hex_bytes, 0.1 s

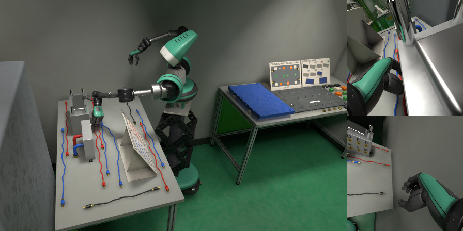R -269 889 2055, 0 100 0, -98 0 20, 28, tips 15 25 124, 21 68 125, 4 68 126, -12 69 122, -28 71 109. L -511 1182 1567, -25 95 -16, -44 3 90, 16, tips 14 -30 124, 24 -60 126, 7 -62 125, -10 -43 56, -22 -42 51. Base. Camera 2093, 4 56 83, 100 -8 0

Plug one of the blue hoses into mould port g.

800800800800800800B608008008008008008008008008008008008008008008007D57F37F57CC854756CE97FC80E8028017EE802800800800800800800800800800800800800
